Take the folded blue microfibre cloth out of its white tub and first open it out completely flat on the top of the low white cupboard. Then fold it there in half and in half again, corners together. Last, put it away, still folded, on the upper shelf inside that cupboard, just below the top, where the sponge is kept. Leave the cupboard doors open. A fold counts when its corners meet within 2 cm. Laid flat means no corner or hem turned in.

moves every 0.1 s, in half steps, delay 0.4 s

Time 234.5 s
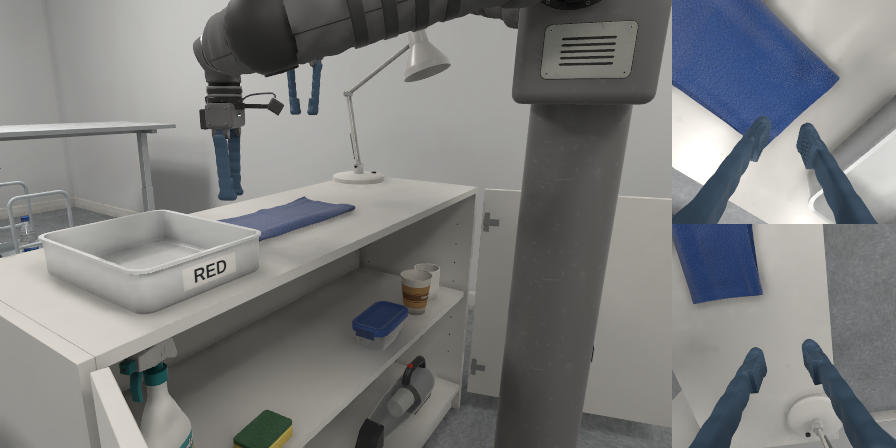C515 R479506557500600499419500558040e560428574 L450547467500600500480500402030e481483389

hold
L502500499500510500500
hold
hold
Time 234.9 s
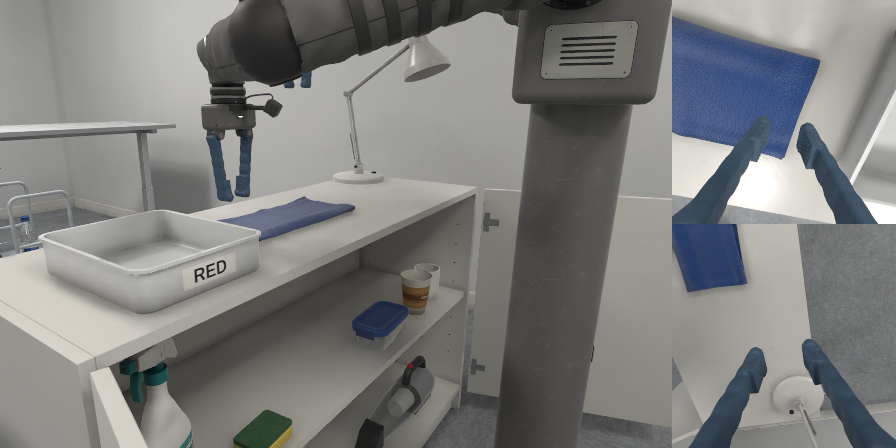C515 R474491567500600499419500558040e558423570 L452547467500600500444500417030e482486389

L499500498
L500506500
L501528502
L502554504
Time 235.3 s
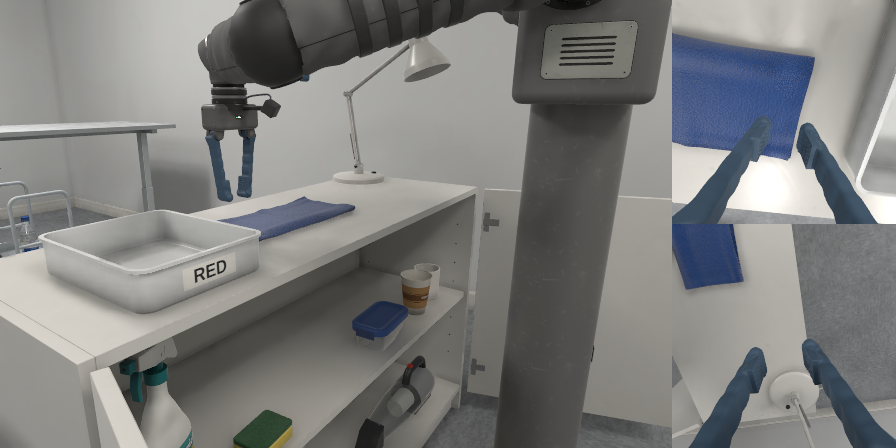C515 R474489569500600500419500558040e557422569 L452547467500600500440500420030e482486389

L504574507
L506580506
L503570505
L504556503
L500536500
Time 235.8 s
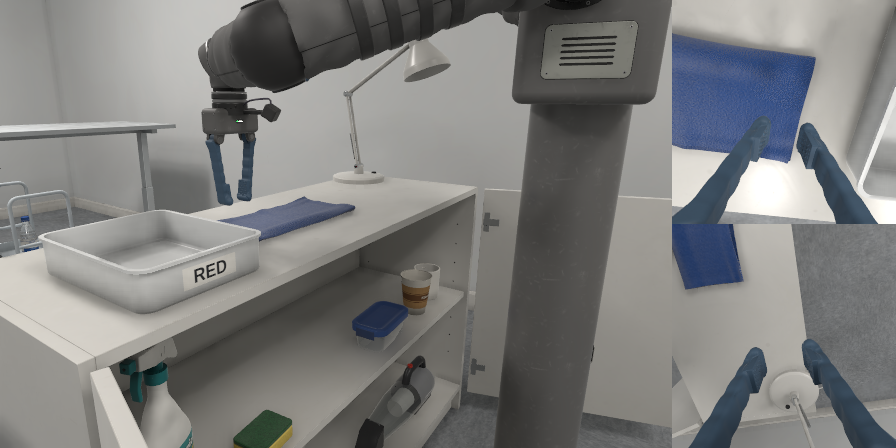C515 R474489569500600500419500558040e557422569 L452552467500600500440500420030e483489390

hold
L500508500
hold
hold
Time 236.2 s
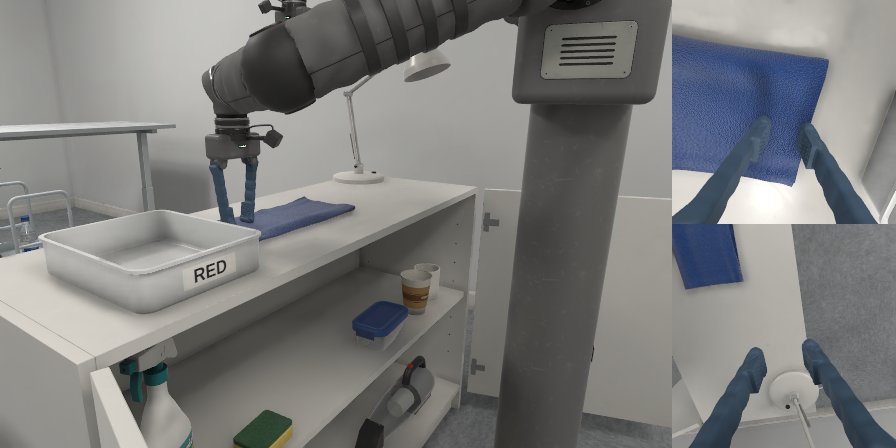C515 R474489569500600500419500558040e557422569 L452561468500600500440500420030e485494391

L500506500500500500490
L500506500500500500490
L500504500500500500490
hold
L502504499500500500490
L502504499500500500490
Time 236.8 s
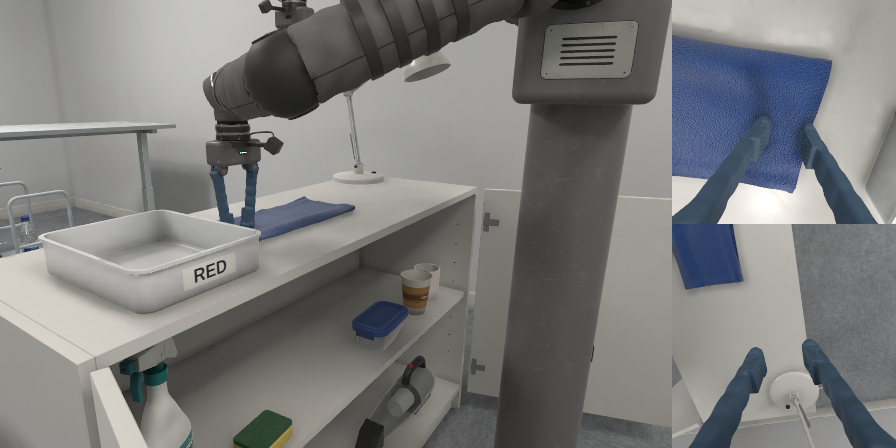C515 R474489569500600500419500558040e557422569 L452563468500600500440500420030e485495391

L502504499500500500494
L502502499500500500495
hold
hold
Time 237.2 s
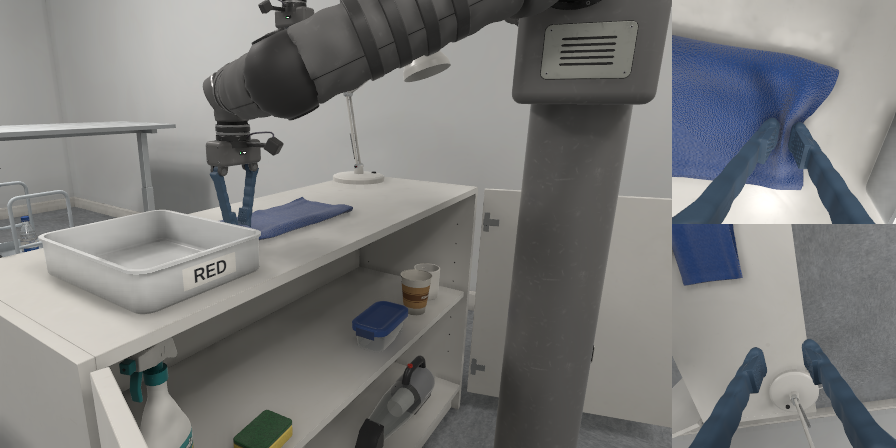C515 R474489569500600500419500558040e557422569 L452563468500600500440500420011e485495391

hold
L499504498499500498490
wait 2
L504494503
L511474512
